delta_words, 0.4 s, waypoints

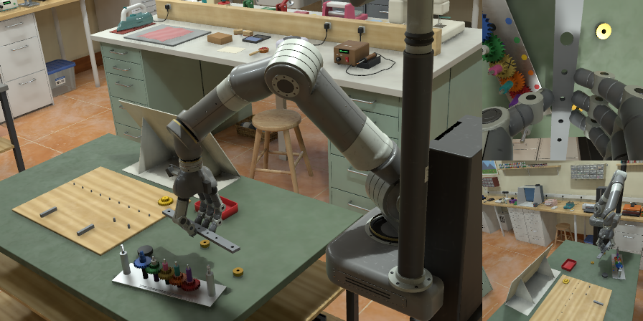R -188 903 1499, 0 100 0, 73 0 68, 21, tips 0 -23 175, 30 21 177, 0 21 178, -30 21 178. Base. Camera 1042, -4 43 90, 100 8 0

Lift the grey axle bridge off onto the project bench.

R right 42 down 38 away 31 cw 9 tipright 1 close 14t500516494i500491497m500491497r500489497 B500500500
